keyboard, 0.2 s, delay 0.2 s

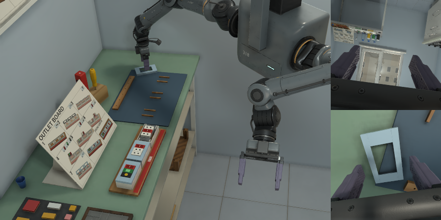R -206 1344 2132, 0 100 0, 22 0 -97, 85. L 204 983 879, -22 50 -84, 97 0 -26, 94. Base. Camera 1403, -4 62 78, 100 7 0

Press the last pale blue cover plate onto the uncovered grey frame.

R> f14 w1
